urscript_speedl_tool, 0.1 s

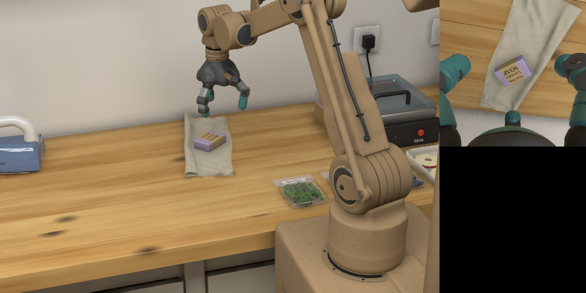R -28 730 1743, 0 100 0, -99 0 11, 97, tips 0 -59 119, 51 29 119, -51 29 120. Camera 885, -2 44 90, 100 4 0

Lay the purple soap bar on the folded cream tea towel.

speedl(in_tool([0.071, -0.059, -0.086, 0.00, 0.00, 0.00]), a=5)
rq_move(68)
set_thumb([0.000, 0.000, 0.000])
set_index([0.000, 0.000, 0.000])
set_middle([0.000, 0.000, 0.000])
